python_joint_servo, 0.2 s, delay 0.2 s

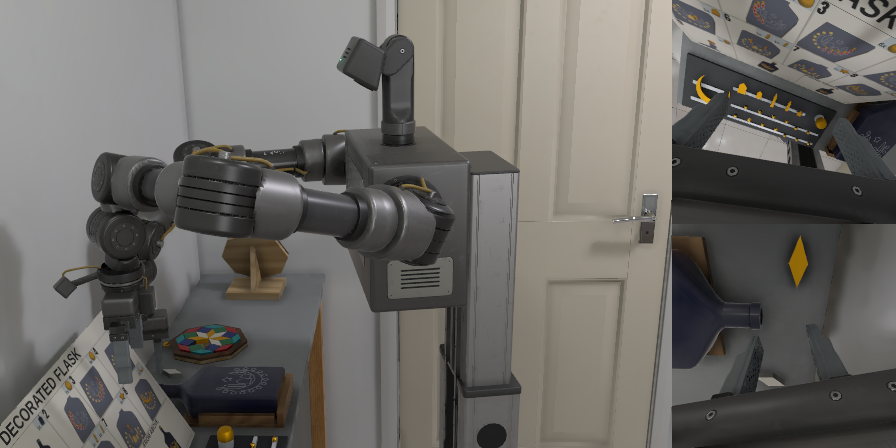R joints 93 -2 -117 69 -66 12 67, 573 -40 80, 0 0 -100, 100 10 0, 46. L joints 114 37 -108 100 -83 18 151, 532 292 270, 0 0 -100, 0 -100 0, 110. Torso joints 812. Base. Camera 310 1408 814, -9 -95 -29, -99 10 -3
right.servo_j([1.621, -0.031, -2.042, 1.206, -1.147, 0.213, 1.171])
right.gripper.move(0.046)
left.servo_j([1.990, 0.645, -1.890, 1.750, -1.453, 0.315, 2.641])
left.gripper.move(0.110)
torso.move(0.812)
base.move(0.000, 0.000, 0.000)

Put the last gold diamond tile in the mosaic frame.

right.servo_j([1.579, -0.229, -2.125, 0.905, -1.123, 0.340, 0.968])
left.servo_j([1.989, 0.644, -1.890, 1.749, -1.453, 0.316, 2.641])
